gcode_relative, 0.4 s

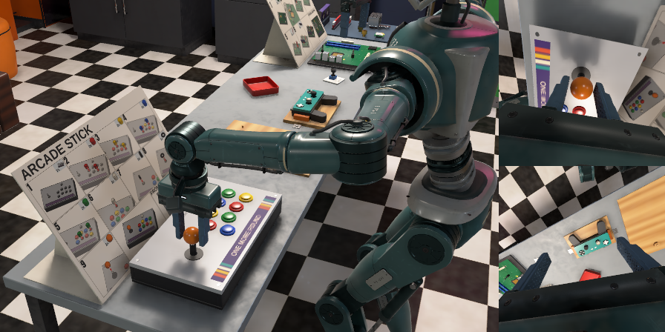R 353 -222 1147, 0 0 -100, 0 100 0, 110. L 268 603 956, 0 0 -100, 98 19 0, 41. Base. Camera -300 1214 1629, 49 -69 -53, -81 -58 1

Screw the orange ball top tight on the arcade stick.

T2 G91 G1 X-0.1 Y-0.2 Z-0.5 A0.1 B-0.1 C47.8 S41.2
